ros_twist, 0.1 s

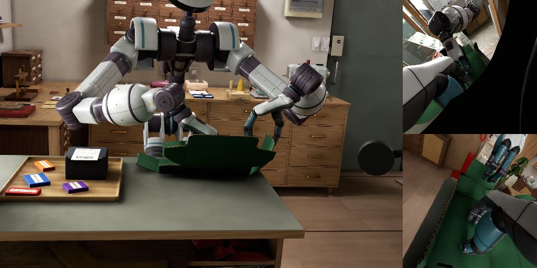R 715 -64 884, 2 4 -100, 37 93 4, 55, tips 21 20 153, 30 96 155, 6 96 154. L 758 129 970, -1 -3 -100, 20 98 -3, 54, tips 21 -20 153, 30 -94 155, 6 -94 155. Base. Camera 2173 -510 1361, -93 27 -24, 27 96 6

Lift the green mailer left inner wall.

right_twist: {linear: {x: 0.000, y: 0.000, z: 0.000}, angular: {x: 0.00, y: 0.00, z: 0.00}}
right_gripper: {position: 0.058}
right_thumb: {thumb_x: 0.000, thumb_y: 0.000, thumb_z: 0.000}
right_index: {index_x: 0.000, index_y: 0.000, index_z: 0.000}
right_middle: {middle_x: 0.000, middle_y: 0.000, middle_z: 0.000}
left_twist: {linear: {x: 0.000, y: 0.000, z: 0.000}, angular: {x: 0.00, y: 0.00, z: 0.00}}
left_gripper: {position: 0.055}
left_thumb: {thumb_x: 0.000, thumb_y: 0.000, thumb_z: 0.000}
left_index: {index_x: 0.000, index_y: 0.000, index_z: 0.000}
left_middle: {middle_x: 0.000, middle_y: 0.000, middle_z: 0.000}
cmd_vel: {linear: {x: 0.000, y: 0.000}, angular: {z: 0.00}}
